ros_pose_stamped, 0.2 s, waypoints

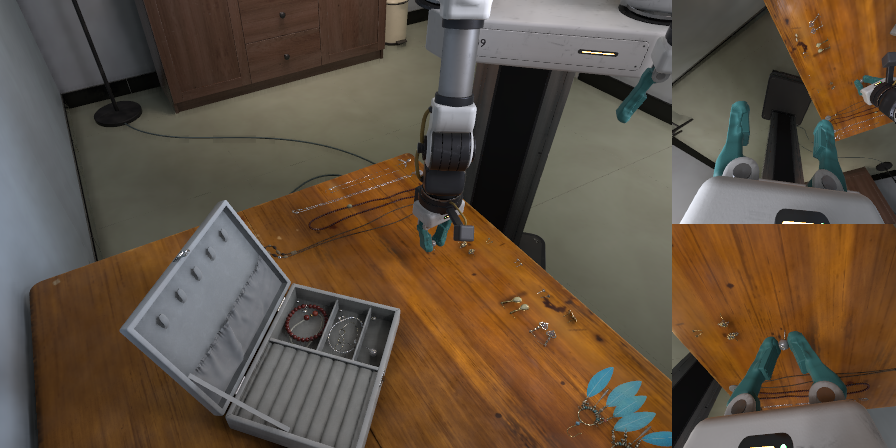R 425 -123 763, 0 -1 -100, 75 -67 0, 10. L 401 135 1033, 0 0 -100, 0 -100 0, 72. Camera 1028 -94 1357, -69 -24 -68, -30 95 -3
right_pose: {position: {x: 0.4245, y: -0.1228, z: 0.7630}, orientation: {x: 0.913, y: 0.408, z: -0.003, w: 0.004}}
right_gripper: {position: 0.0098}
left_pose: {position: {x: 0.4012, y: 0.1349, z: 1.0330}, orientation: {x: -1.000, y: 0.000, z: 0.001, w: 0.000}}
left_gripper: {position: 0.0720}

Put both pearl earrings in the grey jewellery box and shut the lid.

right_pose: {position: {x: 0.5342, y: -0.1505, z: 0.7895}, orientation: {x: 0.832, y: 0.554, z: 0.000, w: 0.007}}
right_gripper: {position: 0.0003}
left_pose: {position: {x: 0.4012, y: 0.1351, z: 1.0327}, orientation: {x: -1.000, y: 0.000, z: 0.000, w: 0.001}}
